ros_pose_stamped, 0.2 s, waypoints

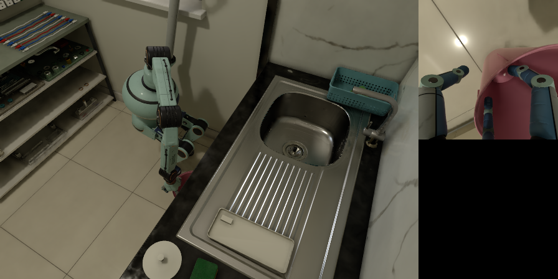R 207 -343 242, -2 12 -99, 89 46 4, 79, tips 0 -48 147, 41 24 147, -41 24 147. Base. Camera 768 -987 1714, -29 57 -77, 90 44 -1
pose: {position: {x: 0.2068, y: -0.3434, z: 0.2419}, orientation: {x: -0.517, y: -0.854, z: -0.047, w: 0.041}}
gripper: {position: 0.0792}
thumb: {thumb_x: 0.0000, thumb_y: -0.0476, thumb_z: 0.1468}
index: {index_x: 0.0413, index_y: 0.0237, index_z: 0.1467}
middle: {middle_x: -0.0411, middle_y: 0.0241, middle_z: 0.1467}
base: {forward: 0.0000, left: 0.0000, turn_left: 0.000}

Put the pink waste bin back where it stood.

pose: {position: {x: 0.2075, y: -0.3465, z: 0.2679}, orientation: {x: -0.517, y: -0.854, z: -0.047, w: 0.041}}
thumb: {thumb_x: 0.0000, thumb_y: -0.0468, thumb_z: 0.1469}
index: {index_x: 0.0417, index_y: 0.0237, index_z: 0.1469}
middle: {middle_x: -0.0413, middle_y: 0.0243, middle_z: 0.1465}
